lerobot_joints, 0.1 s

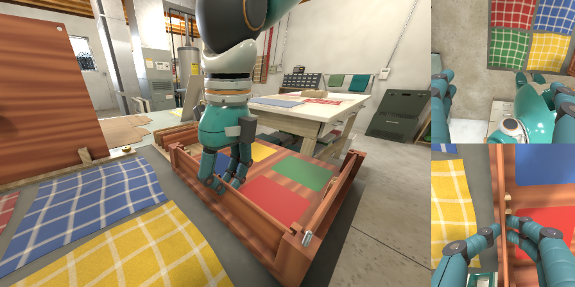R joints 109 71 -114 137 -100 60 -1, 317 -210 80, 3 -3 -100, -3 -100 3, 3, tips 0 -10 145, 12 10 146, -12 10 146. L joints 1 147 40 82 -34 109 -61, 333 286 526, 0 0 -100, 0 -100 0, 126, tips 0 75 145, 12 -74 147, -12 -74 147. Torso joints 472. Base. Head -42 25. Camera 176 -62 256, 67 -61 -42, -67 -74 0
{"right_j1.pos": 109.2, "right_j2.pos": 70.6, "right_j3.pos": -114.0, "right_j4.pos": 136.9, "right_j5.pos": -99.9, "right_j6.pos": 59.6, "right_j7.pos": -0.7, "right_grip.pos": 2, "right_thumb_x.pos": 0.0, "right_thumb_y.pos": -10.0, "right_thumb_z.pos": 145.1, "right_index_x.pos": 11.5, "right_index_y.pos": 10.1, "right_index_z.pos": 146.2, "right_middle_x.pos": -11.5, "right_middle_y.pos": 10.0, "right_middle_z.pos": 146.4, "left_j1.pos": 1.3, "left_j2.pos": 146.8, "left_j3.pos": 39.7, "left_j4.pos": 82.1, "left_j5.pos": -33.8, "left_j6.pos": 109.1, "left_j7.pos": -61.1, "left_grip.pos": 100, "left_thumb_x.pos": 0.0, "left_thumb_y.pos": 75.1, "left_thumb_z.pos": 145.4, "left_index_x.pos": 11.5, "left_index_y.pos": -74.1, "left_index_z.pos": 146.5, "left_middle_x.pos": -11.5, "left_middle_y.pos": -74.1, "left_middle_z.pos": 146.5, "t1.pos": 472.1, "forward.pos": 0.0, "left.pos": 0.0, "turn_left.pos": 0.0, "pan.pos": -41.9, "tilt.pos": 24.9}

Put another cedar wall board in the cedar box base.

{"right_j1.pos": 109.1, "right_j2.pos": 70.6, "right_j3.pos": -114.0, "right_j4.pos": 136.9, "right_j5.pos": -100.0, "right_j6.pos": 59.5, "right_j7.pos": -0.6, "right_grip.pos": 5, "right_thumb_x.pos": 0.0, "right_thumb_y.pos": -11.6, "right_thumb_z.pos": 144.6, "right_index_x.pos": 11.5, "right_index_y.pos": 12.6, "right_index_z.pos": 145.8, "right_middle_x.pos": -11.5, "right_middle_y.pos": 12.5, "right_middle_z.pos": 145.9, "left_j1.pos": 1.3, "left_j2.pos": 146.7, "left_j3.pos": 39.7, "left_j4.pos": 82.1, "left_j5.pos": -33.8, "left_j6.pos": 109.1, "left_j7.pos": -61.1, "left_grip.pos": 100, "left_thumb_x.pos": 0.0, "left_thumb_y.pos": 75.2, "left_thumb_z.pos": 145.4, "left_index_x.pos": 11.5, "left_index_y.pos": -74.1, "left_index_z.pos": 146.5, "left_middle_x.pos": -11.5, "left_middle_y.pos": -74.1, "left_middle_z.pos": 146.5, "t1.pos": 472.1, "forward.pos": -0.1, "left.pos": 0.1, "turn_left.pos": 0.0, "pan.pos": -41.9, "tilt.pos": 24.9}
